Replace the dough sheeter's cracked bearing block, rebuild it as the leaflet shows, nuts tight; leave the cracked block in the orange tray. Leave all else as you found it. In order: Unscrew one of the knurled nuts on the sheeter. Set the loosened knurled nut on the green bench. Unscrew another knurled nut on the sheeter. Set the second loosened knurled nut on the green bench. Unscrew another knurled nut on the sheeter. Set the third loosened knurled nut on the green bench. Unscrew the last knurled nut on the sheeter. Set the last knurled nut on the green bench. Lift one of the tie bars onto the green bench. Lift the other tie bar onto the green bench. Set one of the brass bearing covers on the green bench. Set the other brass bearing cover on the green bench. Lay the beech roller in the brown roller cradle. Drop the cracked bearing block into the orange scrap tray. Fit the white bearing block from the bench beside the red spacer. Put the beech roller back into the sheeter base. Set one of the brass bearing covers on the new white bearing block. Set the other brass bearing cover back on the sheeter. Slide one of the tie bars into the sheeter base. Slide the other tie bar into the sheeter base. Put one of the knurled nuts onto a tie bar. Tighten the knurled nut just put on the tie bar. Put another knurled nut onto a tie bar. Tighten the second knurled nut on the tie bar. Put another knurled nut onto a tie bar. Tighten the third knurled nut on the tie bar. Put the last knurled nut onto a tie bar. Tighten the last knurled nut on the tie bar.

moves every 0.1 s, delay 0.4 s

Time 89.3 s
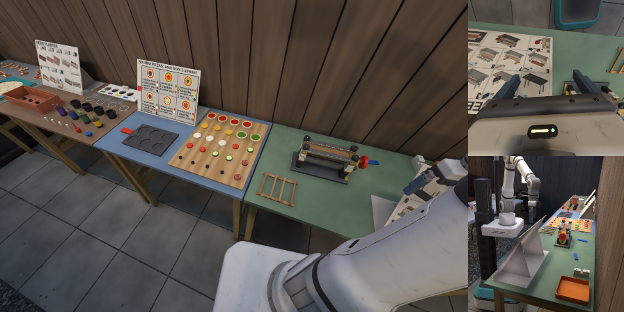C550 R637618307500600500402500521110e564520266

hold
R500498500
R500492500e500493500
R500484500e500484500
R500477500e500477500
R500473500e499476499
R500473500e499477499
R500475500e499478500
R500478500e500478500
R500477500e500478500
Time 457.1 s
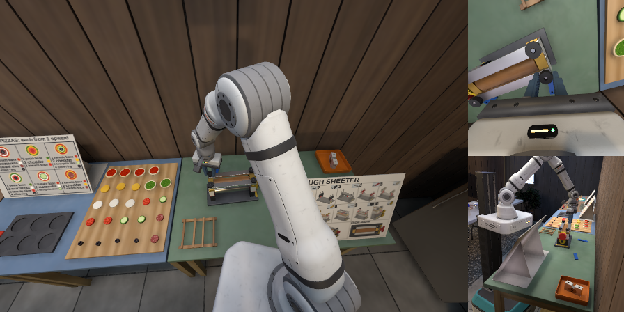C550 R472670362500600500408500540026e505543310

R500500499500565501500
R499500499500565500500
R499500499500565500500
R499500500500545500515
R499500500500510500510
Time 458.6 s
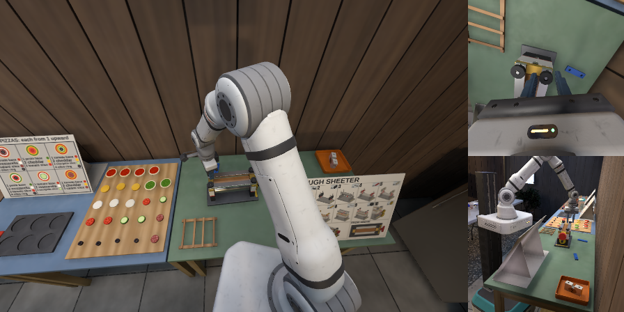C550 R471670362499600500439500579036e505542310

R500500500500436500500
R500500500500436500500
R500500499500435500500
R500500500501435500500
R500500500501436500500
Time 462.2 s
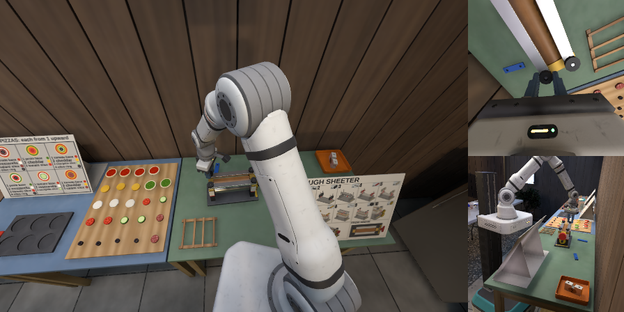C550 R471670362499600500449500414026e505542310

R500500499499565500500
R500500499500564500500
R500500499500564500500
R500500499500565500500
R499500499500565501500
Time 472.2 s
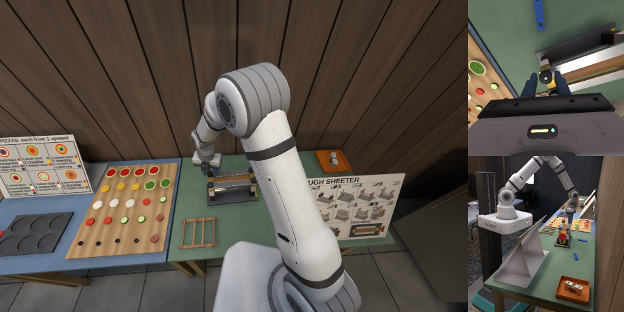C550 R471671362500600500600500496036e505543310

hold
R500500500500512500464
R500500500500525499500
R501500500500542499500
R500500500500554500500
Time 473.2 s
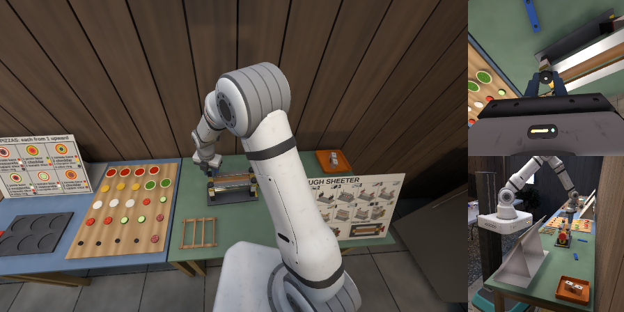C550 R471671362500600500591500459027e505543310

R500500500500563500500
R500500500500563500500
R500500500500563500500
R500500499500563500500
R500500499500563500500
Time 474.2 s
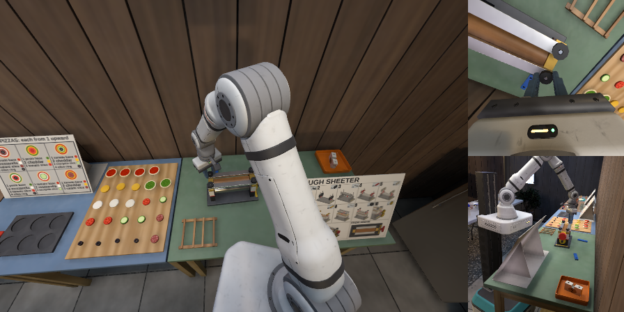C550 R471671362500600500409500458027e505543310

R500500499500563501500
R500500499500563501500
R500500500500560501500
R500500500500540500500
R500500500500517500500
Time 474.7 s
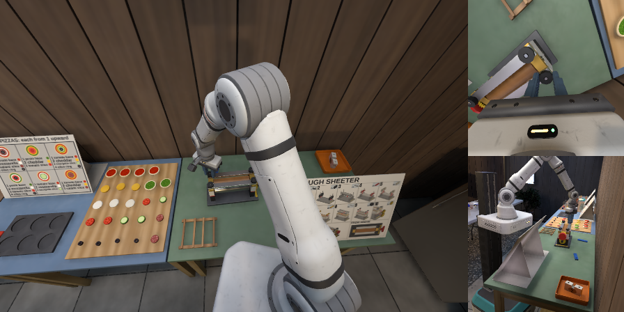C550 R471671362500600500421500561027e505543310

hold
hold
R500500500500511500500
R500500500500522500500
R500500500500529500500
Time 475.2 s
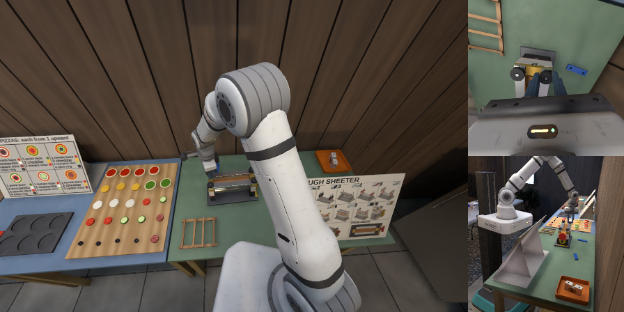C550 R471671362500600500466500594025e505543310

R500500500500528500500
R500500500500519500500
hold
hold
hold
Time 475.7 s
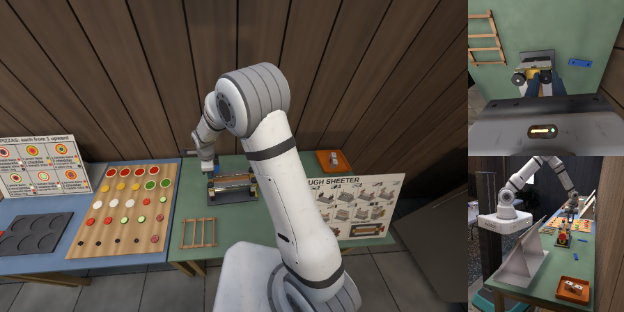C550 R471671362500600500497500600025e505543310

R500500500500502500517
hold
hold
hold
hold
hold
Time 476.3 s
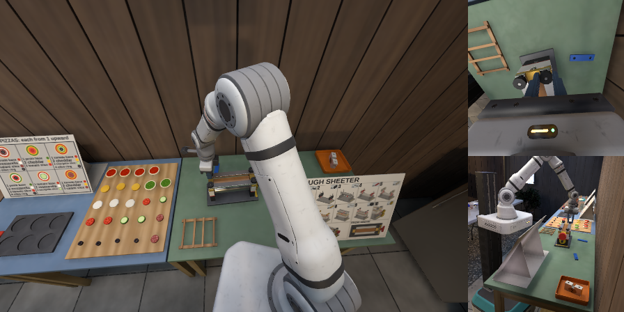C550 R471671362500600500503500600028e505543310

R500495500
R500487499
R501474498
R503462495
R510457486500500500540
R518460473500500500540
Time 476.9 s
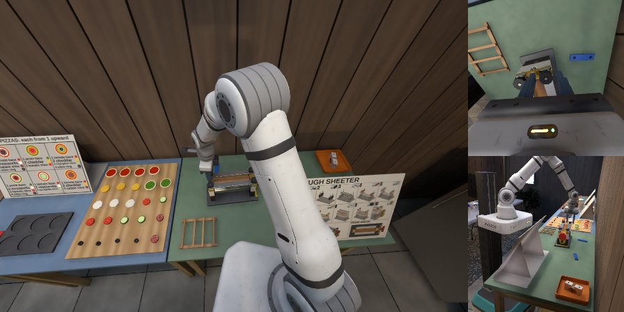C550 R471670362500600500505500600042e505542309

R524468463499500500540
R526475459499500500540
R523482464499500500540
R517488474500500500539
R510493485
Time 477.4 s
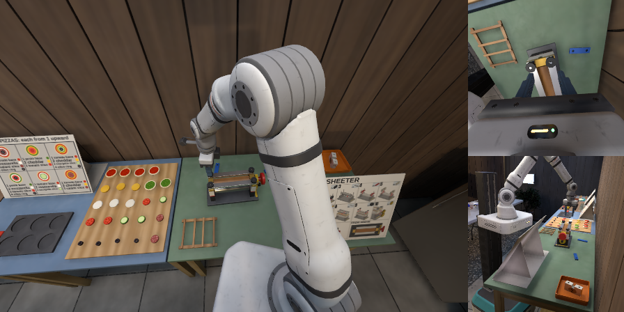C550 R476652355500600501505499600058e515529294

R504497494
hold
hold
hold
hold
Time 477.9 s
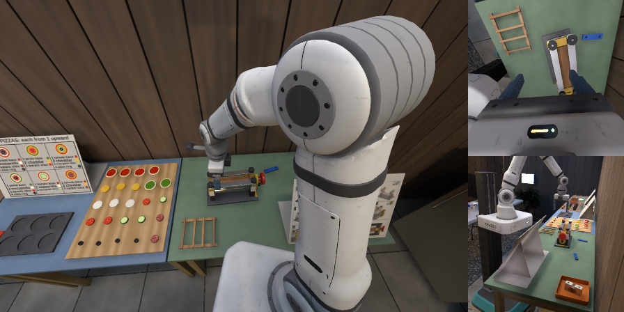C550 R485645341499600501505500600103e522523283

hold
hold
hold
hold
hold
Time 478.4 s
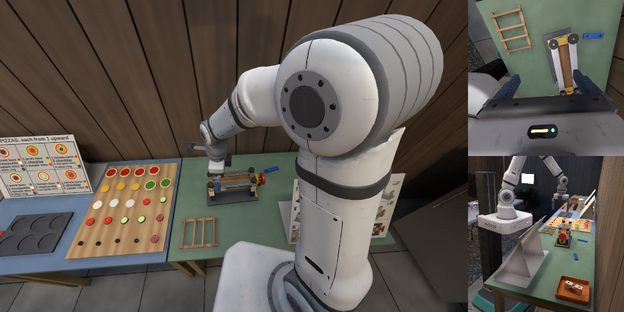C550 R485645341500600500505500600110e522523283

hold
hold
hold
hold
hold
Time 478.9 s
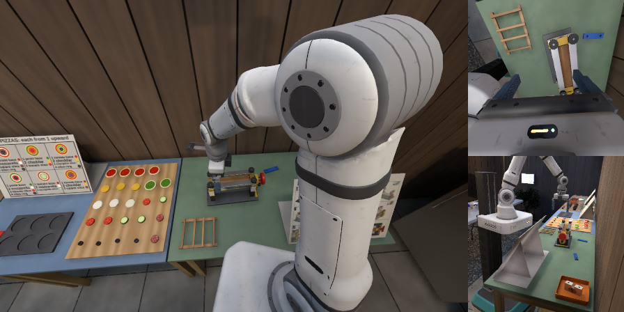C550 R485645341500600500505500600110e522523283

done
